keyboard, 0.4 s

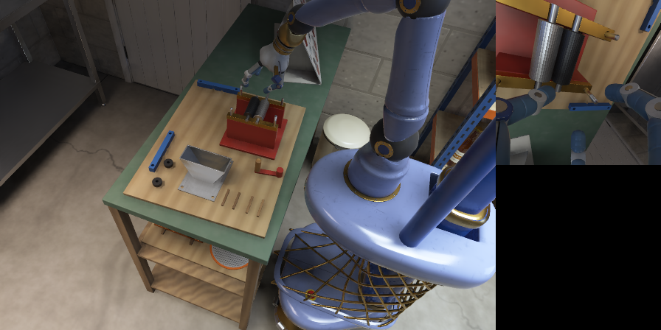R 73 731 896, -37 92 12, -80 -38 46, 63, tips 0 -37 147, 35 21 147, -35 20 147. Base. Camera 938, 5 79 61, 100 -6 0

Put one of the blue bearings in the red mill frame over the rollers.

> a61 r3 w89 k11 e30 l4 x8 index -3 -3 0 middle 3 -2 0
